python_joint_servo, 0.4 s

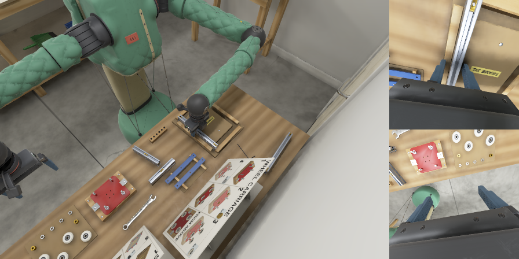R joints -51 85 78 107 95 -116 14, 522 -719 277, 0 0 -100, 0 -100 0, 110. L joints 85 16 -87 101 -94 92 -95, 684 -149 44, 0 0 -100, 1 100 0, 40. Torso joints 589. Base. Camera 1018 -549 974, -32 37 -87, 74 67 2
right.servo_j([-0.897, 1.492, 1.363, 1.867, 1.658, -2.024, 0.242])
right.gripper.move(0.110)
left.servo_j([1.489, 0.271, -1.516, 1.766, -1.646, 1.610, -1.659])
left.gripper.move(0.040)
torso.move(0.589)
base.move(0.000, 0.000, 0.000)

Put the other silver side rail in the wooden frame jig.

right.servo_j([-0.897, 1.492, 1.363, 1.867, 1.659, -2.024, 0.243])
left.servo_j([1.502, 0.274, -1.504, 1.764, -1.630, 1.622, -1.654])
